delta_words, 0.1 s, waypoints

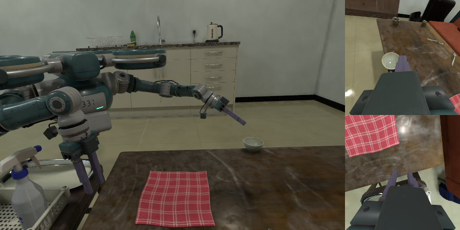R -220 339 427, 13 99 -3, -39 3 -92, 28. L 286 327 780, 75 52 -41, -28 -31 -91, 0. Camera 468, -1 34 94, 100 4 0

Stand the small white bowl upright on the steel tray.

R right 0 L right 6 down 21 away 12 ccw 7 open 36
